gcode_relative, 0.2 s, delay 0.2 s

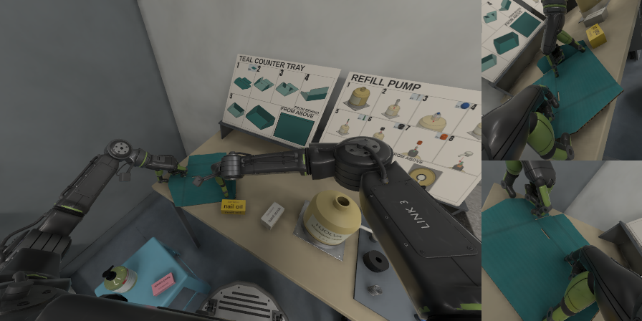R 481 152 812, 1 0 -100, 82 58 1, 74, tips 14 -15 122, 15 104 124, 7 43 74, -10 41 66, -22 39 60. L 470 335 817, 6 -10 -99, -44 89 -12, 31, tips 15 -14 108, 16 -77 107, 6 -44 75, -10 -40 67, -22 -39 60. Base. Head 8 45. Camera 99 15 1342, 70 10 -71, 14 -99 0

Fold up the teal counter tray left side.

T1 G91 G1 X0.0 Y0.0 Z0.0 A0.0 B0.0 C0.0 S59.1
T1 M100 (thumb) 0.1 1.2 0.5
T2 G91 G1 X0.0 Y0.0 Z0.0 A0.0 B0.0 C0.0 S14.4
